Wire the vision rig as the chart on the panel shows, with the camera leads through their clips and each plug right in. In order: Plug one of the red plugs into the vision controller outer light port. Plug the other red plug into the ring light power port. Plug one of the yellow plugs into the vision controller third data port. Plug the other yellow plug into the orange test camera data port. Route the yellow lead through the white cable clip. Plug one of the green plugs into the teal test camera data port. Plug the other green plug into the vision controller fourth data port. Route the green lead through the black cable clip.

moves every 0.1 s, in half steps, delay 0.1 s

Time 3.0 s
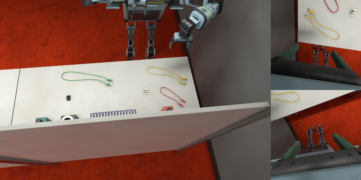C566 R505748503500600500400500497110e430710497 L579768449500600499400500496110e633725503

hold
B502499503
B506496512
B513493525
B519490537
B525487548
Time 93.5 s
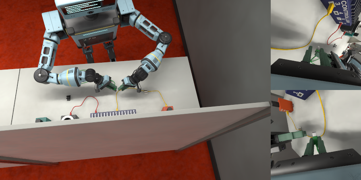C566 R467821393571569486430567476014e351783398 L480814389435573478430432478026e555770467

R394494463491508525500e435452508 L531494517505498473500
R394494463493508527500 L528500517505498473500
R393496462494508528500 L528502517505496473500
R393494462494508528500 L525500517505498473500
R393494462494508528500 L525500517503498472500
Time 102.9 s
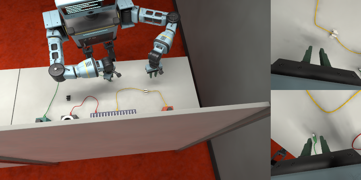C566 R461821414500600500470500405028e386763394 L539812415505598484405500469026e568752494

R503520503
hold
R500500500
hold
hold
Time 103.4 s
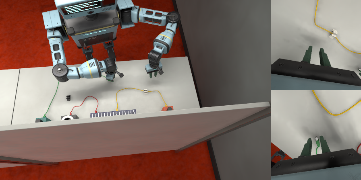C566 R463826415500600500472500404028e389765395 L539812415505598483405500469026e568752494

hold
R500512500
R499526501e501506501
R497534500
R497536500500502500500
R497530500
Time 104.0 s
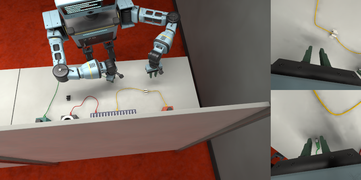C566 R462830415500600500472500404028e388767395 L539812415505598483405500469026e568752494

R500520500
hold
R501506501500500500472
hold
hold
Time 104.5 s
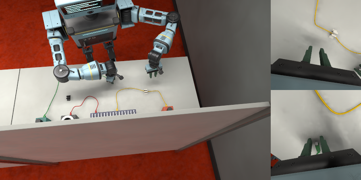C566 R462834415500600500471500404022e388769395 L539812415505598483405500469026e568752494

hold
hold
hold
R499494499 L477500494497500506500
R499480499 L451498487493500513500
R499458496501502499500 L422496481488498520500
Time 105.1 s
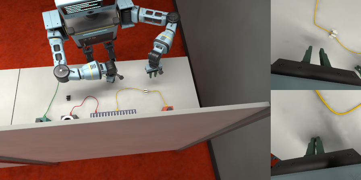C566 R462834415500600500471500404007e389769395 L537812415504598483405498469026e568752493

R497446491506506497500 L403496478486498525503
R492448480516518496500 L394494477483500528500e493504479
R485460467523530492500 L393494476483498528500e492504474
R484474457528538486500 L391494475484498529500e490508470
R482488450531540483500 L393496476486498528500
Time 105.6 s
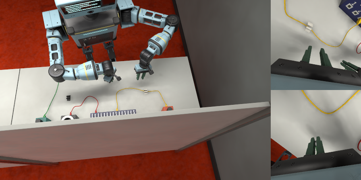C566 R460822410505599510459511410007e382765394 L511811409482593469409473470029e567754487

R484490449529542481500 L394492475484498527500
R484492449527542479500 L394492475483496528503
R485492447524542476500 L394492475484496529500
R487492446523542475500 L396492476484496529500e477524456
R485490445520542472500 L400496475484496527500e474526453
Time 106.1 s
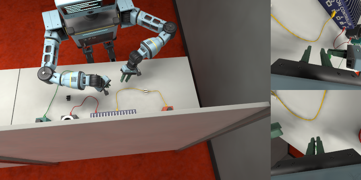C566 R456819397531591529433542439007e363772394 L482809402460580456420446474032e562759476

R487492443519542471500 L408502475487496524500
R495500449516540471500 L427514471491498517500
R503506458512534472500 L444524468494498508500
R510514476506522483500 L464528474
R516516493502510493500 L479522481499500501500
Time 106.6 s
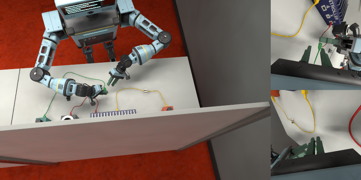C566 R454818383564573524432568474007e347781398 L459811395448567447432430478032e553768463

R513510502 L492512491
L500504497
R500500500500500500500
hold
hold
L499504493497502500500
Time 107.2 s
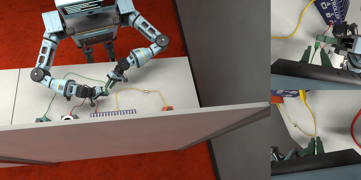C566 R456820382567571522433571478007e348783399 L456814392447566447433429478032e551771461

L496506487
L492512483497502500500
L488514481
L489514486
L492510491
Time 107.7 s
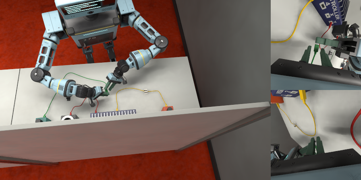C566 R456820382567571522433570478007e348783399 L454817388447565446432429481032e548773459

hold
hold
L501500499500500500468
hold
L500500500
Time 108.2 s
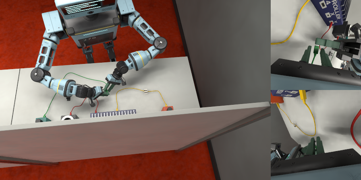C566 R456820382567571522433571478007e348783399 L453818387447565446432429481025e547774458

hold
hold
hold
R500500500500500500519
hold
hold
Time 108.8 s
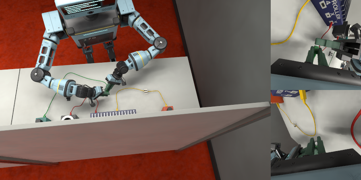C566 R456820382567571522433571478018e348784399 L453818387447565446432429481014e547774458

hold
R494494497
R483482494
R465470490500500503500e473476501 L500500500500500497500
R445464484497502506500e460466502 L500500500500500494500
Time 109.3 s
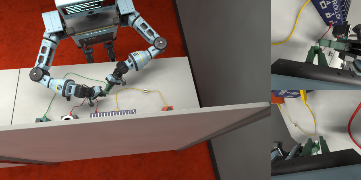C566 R453818381567571522433570478026e346783399 L453818387447566447432429481014e547774458

R428468481493502513500 L499500499503502486500
R413482479488504522500 L497500500507502476500
R404492476486504528500 L497498500509500469500
R400500478484504532500 L500498500510500465500e461450460
R400504478484504532500 L500496500510500465500
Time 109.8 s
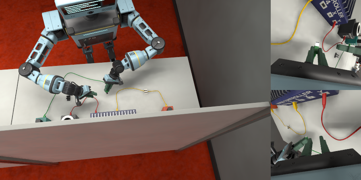C566 R431812375553584512420554474026e333773401 L453818387461577450419445478014e543768452

R400502478483504531500 L500496500510500465500
R400502478481502532500 L501498501510500465500
R400500478481502532500 L500494500510500465500
R400500478481502532500 L500496500510500465500
R400500478481502532500e466476522 L500494500509500466500
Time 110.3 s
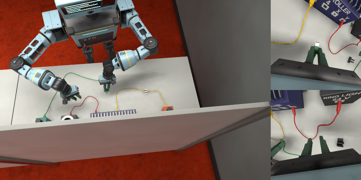C566 R403812369526596495408523470026e322766407 L453817387489590459406477474014e530756442

R411498480484502529500 L500494500507500470500
R432498485487500524500 L501496501506500475500
R458500491493500515500 L503496500504500484500
R482500496497500506500 L500498500
hold
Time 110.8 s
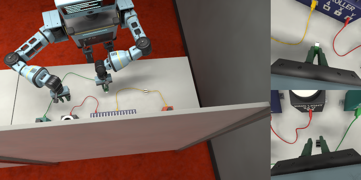C566 R384812365505599484405500469026e314762412 L453816387510593464404500473014e518750437

L500500500500500500500
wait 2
B500499499
B499495492
B498488481
B498480469
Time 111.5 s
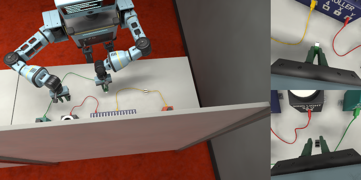C566 R382812366505599484405500470026e312762413 L452816387509593464403499474014e516750436

B497474459
B496472455
B496472456
B497476462
B498482471
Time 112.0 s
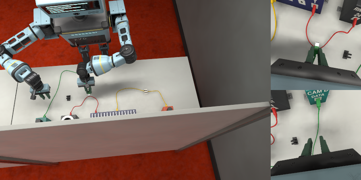C566 R347812371503598483401500484026e286762428 L419816382504593463401500489014e490750421

B499491485
hold
hold
hold
hold
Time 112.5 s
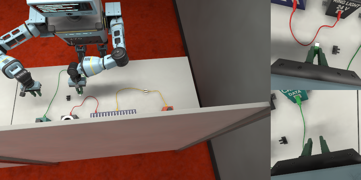C566 R336812375502598483401500490026e277762435 L408816381502593463400500494014e481750416

hold
hold
hold
L520500495
L543500489
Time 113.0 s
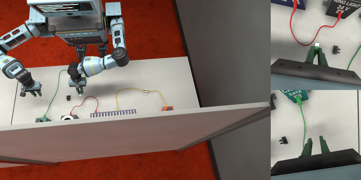C566 R335812375502599483401500490026e277762435 L408816381502593463400500494014e481750416

L568502484500498500500
L587502480503496500500
L594502479503496500500
L592502477
L591502476501498499500
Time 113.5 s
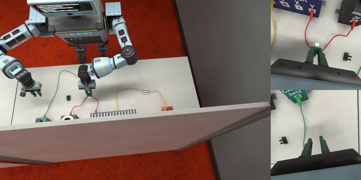C566 R335812375502598483401500490026e277762435 L427816377502593464400499492014e497750421

L589502474501496499500
L584506469
L577510461500498500500
L566514453
L553516448e507504504
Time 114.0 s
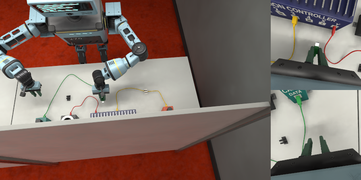C566 R335812375502598483401500490026e277762435 L450818369503594465400500490014e512751428

L539516454e499504499
L524512465
L512508483
hold
L500498500
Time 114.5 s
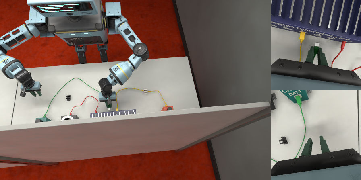C566 R335812375502599483401500490026e277762435 L460821358504594465401500490014e513753428

hold
hold
hold
L504506493
L506514486
L506514480
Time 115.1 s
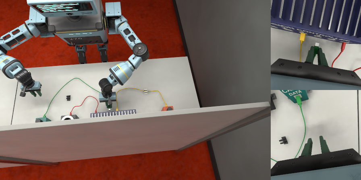C566 R335812375502598483401500490026e277762435 L460822357504593465401500490014e513753428

L505508479
L503504480
L502500482
L502498484
L502500490
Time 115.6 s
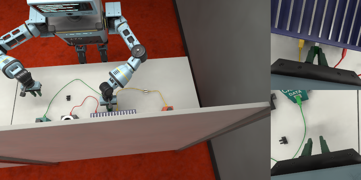C566 R335812375502598483401500490026e277762435 L461824352504594465401500490014e511755427

L502500493
hold
hold
L502500487
L503500480
L503500477
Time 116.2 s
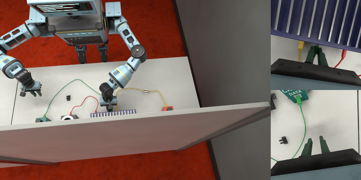C566 R335812375502598483401500490026e277762435 L462824351504594465401500490014e510756426

L503500475
L502500479
hold
hold
L502500493
